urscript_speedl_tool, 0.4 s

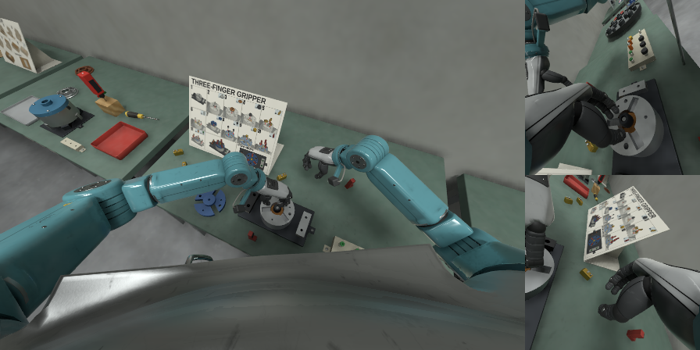R 178 520 341, 1 100 0, -54 0 84, 30, tips 15 24 124, 24 69 126, 7 69 125. L 42 555 235, 1 100 1, -100 1 -8, 31, tips 14 -25 124, 24 -71 125, 7 -71 125. Base. Camera 651, 0 85 53, 100 0 0

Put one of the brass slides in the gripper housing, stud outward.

speedl(in_tool([0.107, 0.146, 0.086, -0.01, 0.02, 0.22]), a=5) # right
rq_move(173) # right
set_thumb([0.000, 0.000, 0.000]) # right
set_index([0.000, 0.000, 0.000]) # right
set_middle([0.000, 0.000, 0.000]) # right
speedl(in_tool([-0.154, 0.144, -0.078, 0.00, 0.00, -0.16]), a=5) # left
rq_move(176) # left
set_thumb([0.002, -0.002, -0.001]) # left
set_index([0.000, 0.005, 0.000]) # left
set_middle([0.000, 0.007, 0.000]) # left
set_base([0.000, 0.000, 0.000])
